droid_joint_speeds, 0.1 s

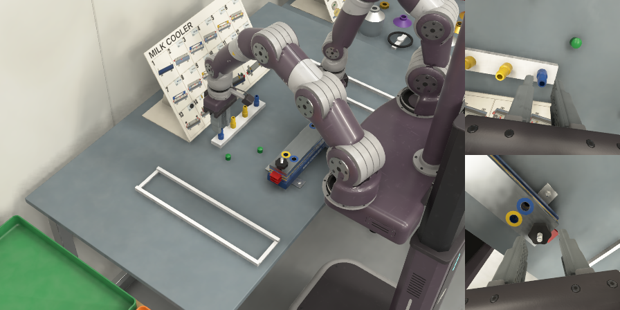R joints -16 6 32 127 1 16 140, 301 -121 111, 0 0 -100, 82 -58 0, 45. L joints -12 51 6 82 0 41 12, 530 88 70, 0 0 -100, 0 100 0, 27. Torso joints 749. Base. Camera -336 1187 1445, 41 -55 -73, -80 -60 0

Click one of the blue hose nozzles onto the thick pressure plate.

[0.57, 0.12, -0.06, -0.19, 0.01, 0.14, -0.57, 0.52, -0.01, 0.12, 0.02, -0.07, 0.00, -0.07, 0.01, 0.71, 0.000, 0.000, 0.000, 0.00]
